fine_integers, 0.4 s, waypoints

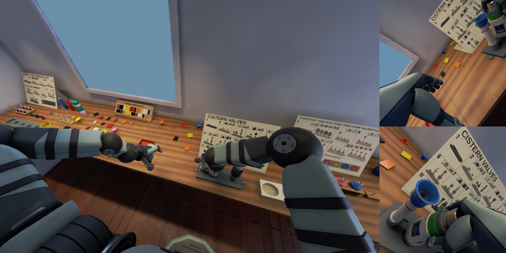R 508 -14 126, -1 0 -100, 98 -22 -1, 48, tips 13 12 105, 18 73 105, 3 72 105, -11 66 103. L 415 288 192, 0 -1 -100, -100 9 0, 81, tips 13 10 103, 18 -89 104, 3 -89 105, -11 -90 102. Base. Head 16 44. Camera 132 25 750, 69 20 -70, 28 -96 0
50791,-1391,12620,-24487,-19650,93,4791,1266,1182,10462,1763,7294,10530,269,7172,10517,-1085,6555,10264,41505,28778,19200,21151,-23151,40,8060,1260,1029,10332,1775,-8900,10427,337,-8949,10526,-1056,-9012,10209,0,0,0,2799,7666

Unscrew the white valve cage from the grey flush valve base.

50905,-1268,12590,-13891,-28108,10,3451,1341,1752,10404,1767,6648,10522,337,6746,10513,-1085,6502,10261,41605,28791,19170,21149,-23142,33,8060,1259,1028,10332,1776,-8899,10427,337,-8948,10526,-1057,-9014,10208,13,18,2,2795,7666
